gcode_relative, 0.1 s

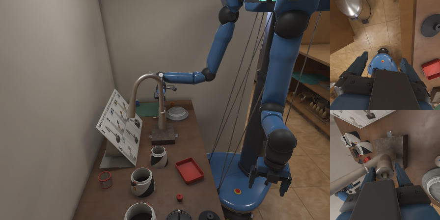R 525 -165 141, 20 68 -71, -20 -68 -71, 56. L 331 520 146, 0 0 -100, 78 -62 0, 94. Base. Camera 803 867 780, -24 -82 -51, -95 30 -4

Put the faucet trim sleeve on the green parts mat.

T1 G91 G1 X0.2 Y0.8 Z-0.5
